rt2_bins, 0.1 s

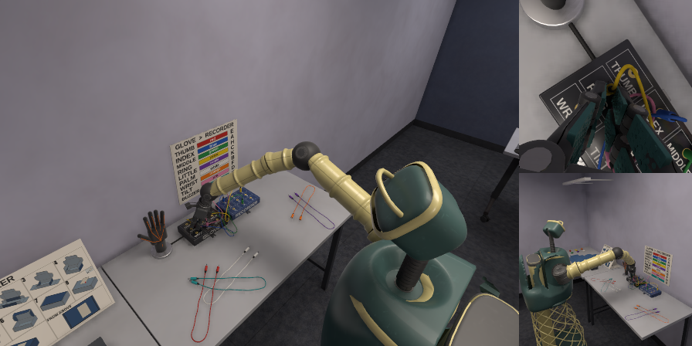R 967 21 68, 27 25 -93, 68 -74 0, 11. Base. Camera -9 565 1152, 58 -58 -58, -70 -72 3

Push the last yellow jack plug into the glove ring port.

0 128 128 128 127 128 128 198 128 128 128
